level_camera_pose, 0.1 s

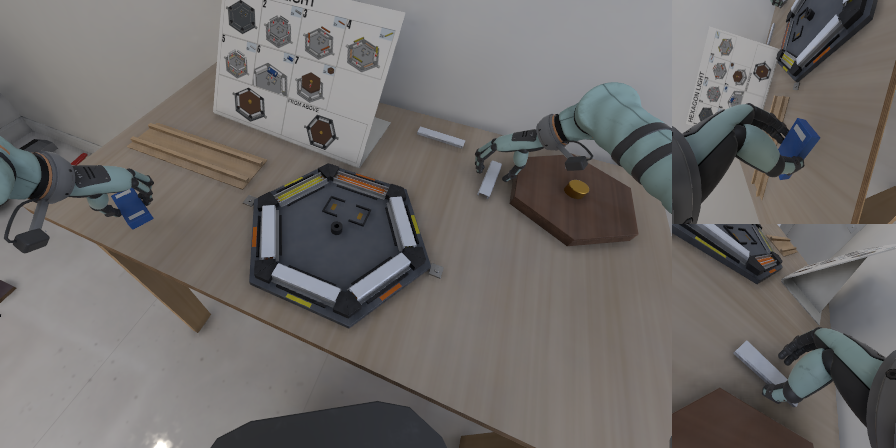R 348 470 484, -1 100 0, -86 -1 50, 41, tips 12 13 104, 17 66 105, 4 66 105. L -334 408 331, -19 96 22, -76 0 -65, 31, tips 13 -17 104, 18 -61 105, 4 -61 105. Base. Head -8 46. Camera 497, 2 81 59, 100 -2 0
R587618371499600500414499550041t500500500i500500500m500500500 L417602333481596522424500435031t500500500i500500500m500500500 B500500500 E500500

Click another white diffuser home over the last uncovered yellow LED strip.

R587618371499600500414499550037t500505499i500497499m500499500 L417602333481596522424500435016t501487497i500510498m499504499
